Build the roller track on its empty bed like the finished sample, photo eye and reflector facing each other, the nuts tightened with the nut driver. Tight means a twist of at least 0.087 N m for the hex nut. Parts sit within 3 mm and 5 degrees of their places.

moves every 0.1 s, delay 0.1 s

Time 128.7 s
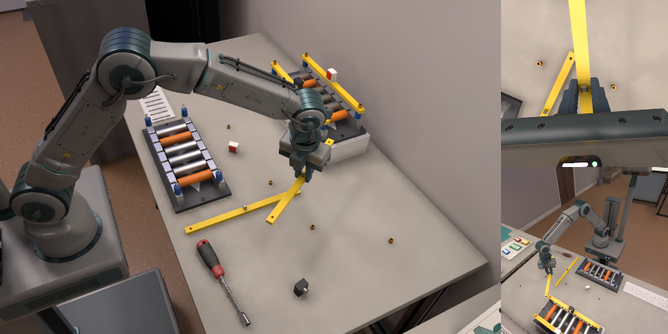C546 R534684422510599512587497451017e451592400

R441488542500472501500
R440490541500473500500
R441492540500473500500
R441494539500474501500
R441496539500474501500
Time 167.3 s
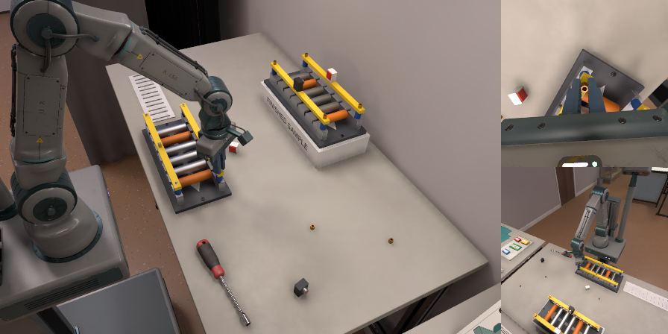C546 R484691431499600496443497418009e419576406

R499500501500562500500
R499500501501562500500
R499500501501561500500
R500500501500561500500
R500500501500562500500
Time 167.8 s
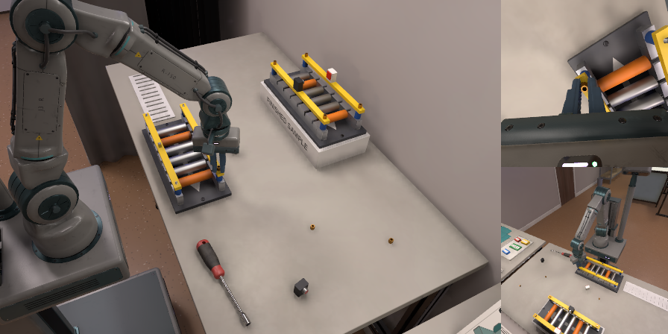C546 R483691430497600499401497513009e418576410

R500500501500562500500
R500500501500558500500
R500500501500538500500
hold
hold
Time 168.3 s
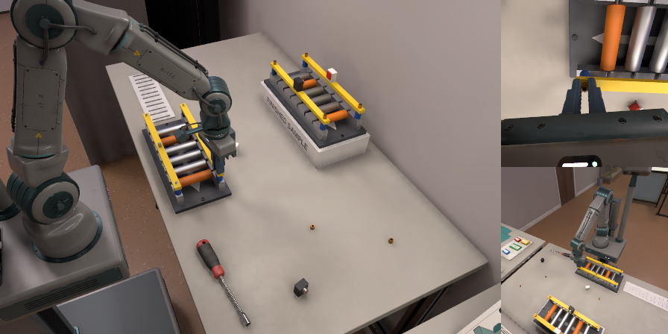C546 R482692430497600502447497585009e417577413

R501500501500500499500
hold
hold
R501500501500475500514
R501500501500451500510
R501500500500439500500
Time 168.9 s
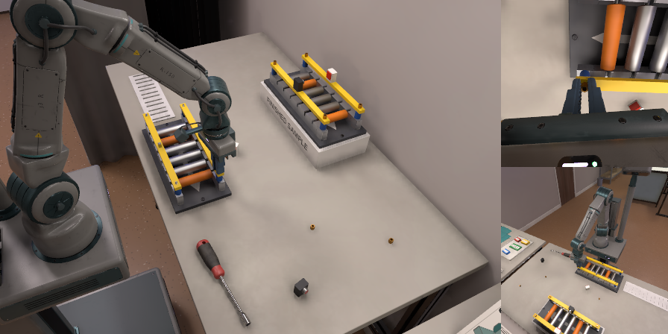C546 R482691430497600501438497579017e417577413

R500500499501438500500
R499500500501438500500
R499500501500438500500
R500500500500439500500
R501500500500439500500
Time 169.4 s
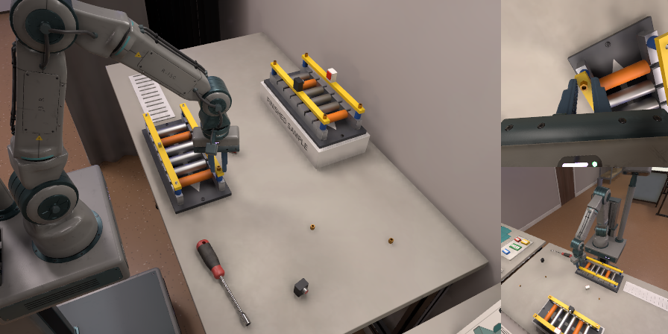C546 R483692431497600498402497482019e418576409

R501500499500438500500
R500500500500438500500
R500500500500438500500
R500500500500438500500
R500500499500438500500
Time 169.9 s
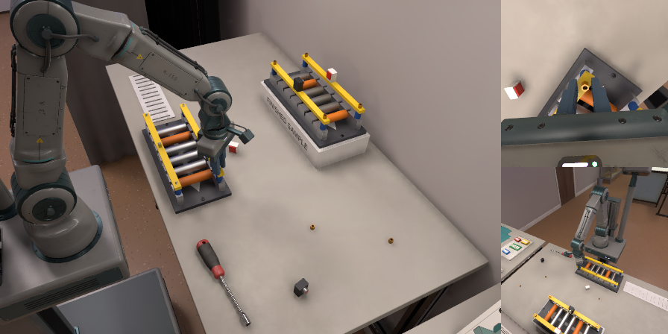C546 R483692432500600497470497405019e419576406

R500500500500439500500
R500500500500439500500
R500500500499438500500
R500500500500438500500
R500500500500438500500
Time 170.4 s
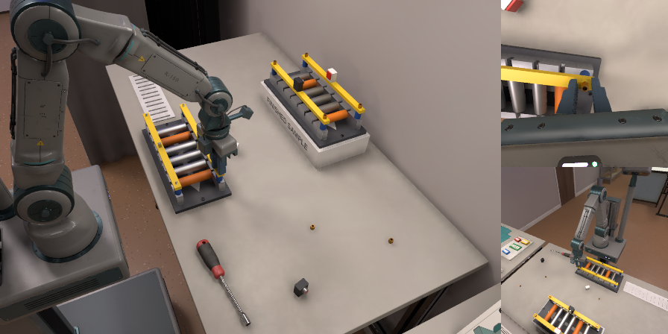C546 R483692432503600499570497429019e421576403

R500500500500439500500
R500500500500439500500
R500500499500438500500
R500500499500438500500
R500500500500438500500
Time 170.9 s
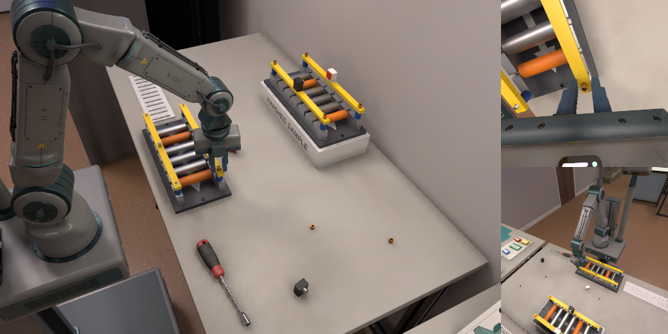C546 R482692432502600502596497529019e422576400

R500500500500442500481
R500500500500462500500
R500500500500487500500
R500500500500519500500
R500500500500543500500
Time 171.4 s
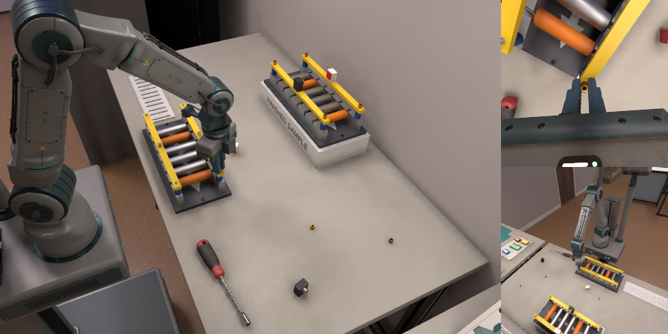C546 R482692431500600503548497587009e424576397

R500500500500556500500
R500500500500558500500
R500500500500558500500
R500500500500558500500
R500500500500559500500
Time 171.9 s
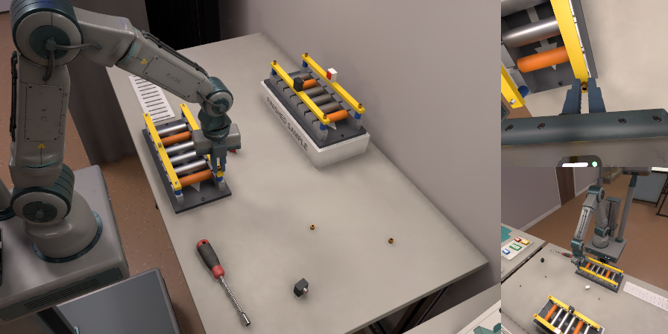C546 R482692432503600502598497517009e422576400

R499500501500559500500
R499500501500558500500
R500500501500558500500
R500500501500558500500
R500500501500558500500
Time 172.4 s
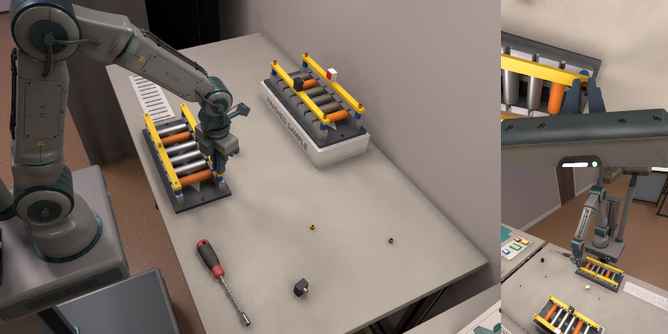C546 R483692432503600498566497425009e421576403

R500500501500558500500
R500500501500558500500
R500500501500558500500
R500500501500558499500
R500501501500558499500
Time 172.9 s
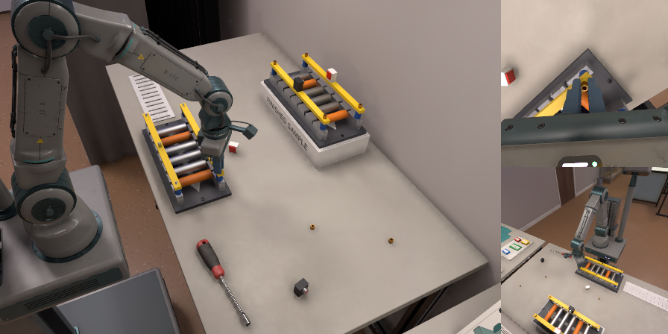C546 R483692431500600496470496405009e420576406

R500501500500558500500
R500501500500559500500
R500501500500559500500
R500501501500558500500
R500501501500558500500
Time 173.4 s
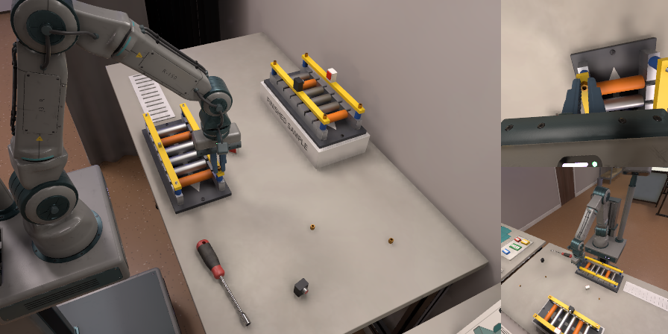C546 R483692431497600498403497477009e418576409

R500501500500558500500
R500501500500558500500
R500501500500558500500
R500501500500555500500
R500501500500536500500
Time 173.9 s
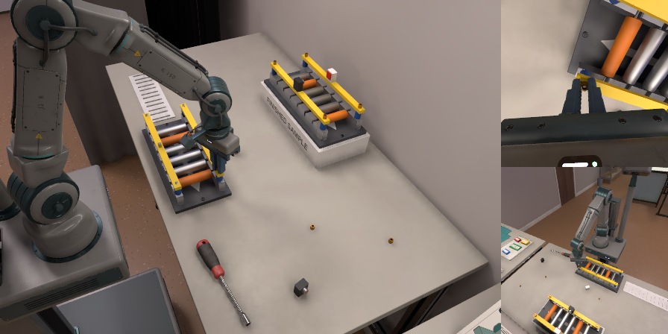C546 R483692430497600502429497571009e417577413

R500501500500515500500
hold
hold
R500501500500499500514
R500501500500499500510
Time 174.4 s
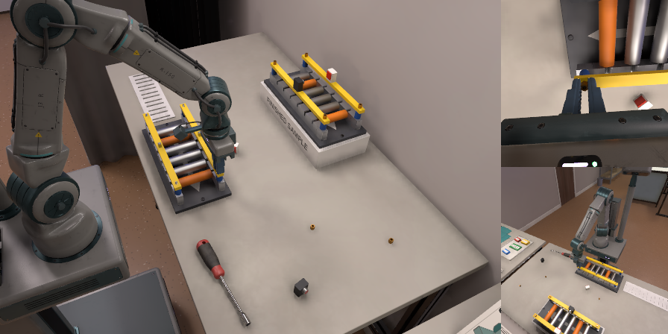C546 R483692431498600502456497590009e416577414

hold
hold
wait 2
R501491499500499500500
R504481497500496500500
R517476491500483500500
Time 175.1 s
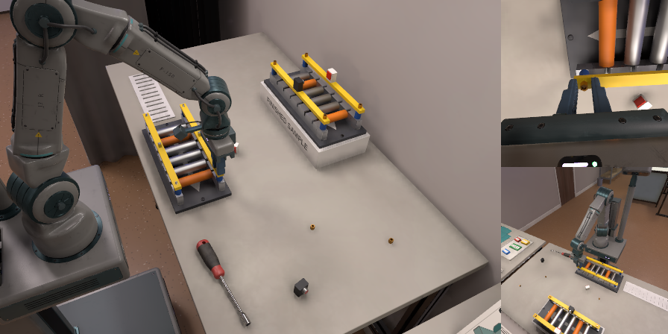C546 R483691431498600502455497589019e416576414

R531479483500470500511
R542488477500460500500
R546495475500457500500
R549502474500455500500
R551506473500455500500
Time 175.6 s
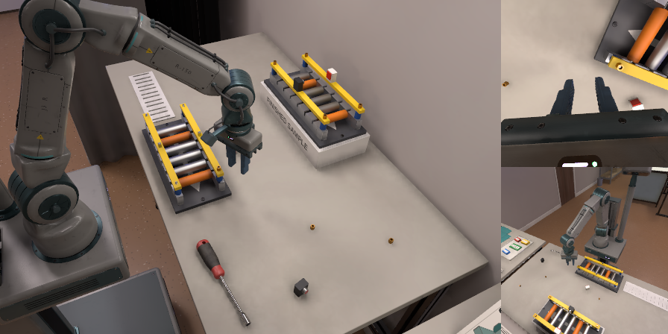C546 R499682422497600501417497555030e423578412

R551510471500455500500
R551512471500455500500
R551515471500454500500
R551517472500455499500
R549521474501461499500
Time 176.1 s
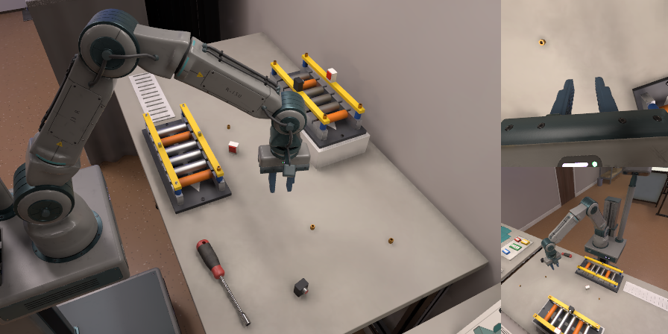C546 R525687408496600498402496479030e446589408

R544524477500468499500
R531525485500481500500
R516522494500492500500
R505513500
hold
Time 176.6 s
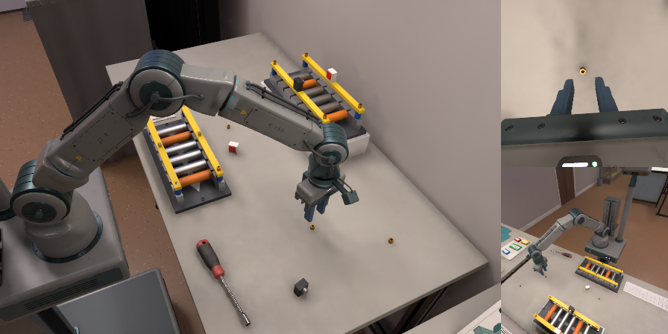C546 R544699399497600497422496438030e463604402

hold
hold
R500506501500505499500
R500514501500510499500
R500520500500516499500
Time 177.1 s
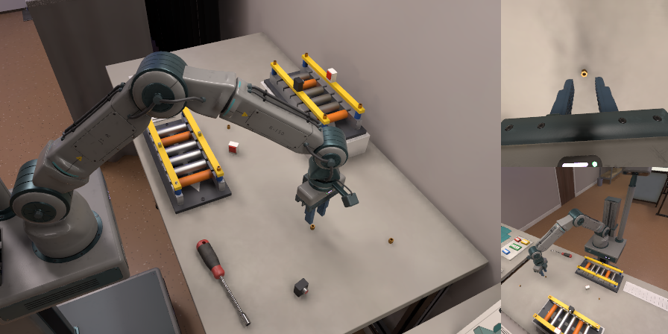C546 R544700400498600497421497439030e463604402

R500521499500519500500
R500519499500515500500
R500516500500507500500
R500509500
R499503500500501500470
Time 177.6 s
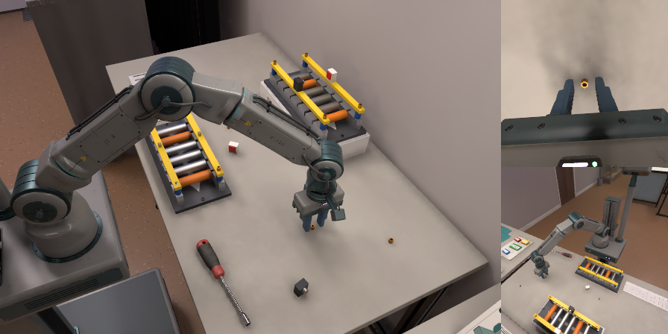C546 R544710399498600498408497460030e466608405

hold
hold
hold
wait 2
R496491501500494500500
R491482502500486500500
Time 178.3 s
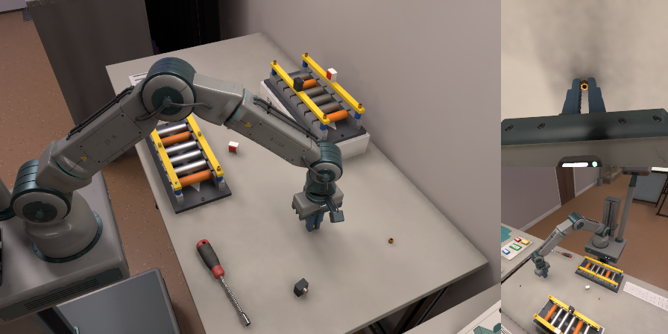C546 R544711399498600498408497461009e466608405

R483475504500473499500
R476476506500462500500
R471477507500454500500
R468479508500451501500
R467482508499450501500
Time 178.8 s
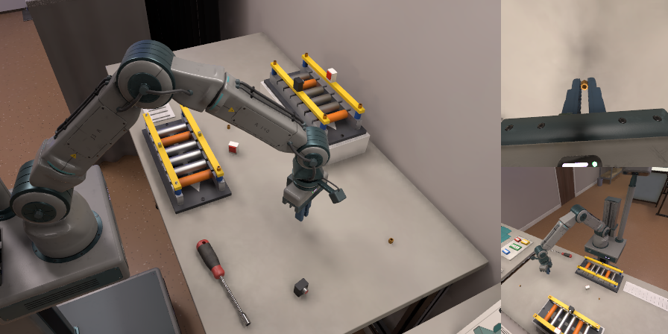C546 R535700402500600497439498420009e457597401

R468484509499450501500
R468485509500450500500
R468485507500450500500
R468486506500450501500
R469487506500450501500
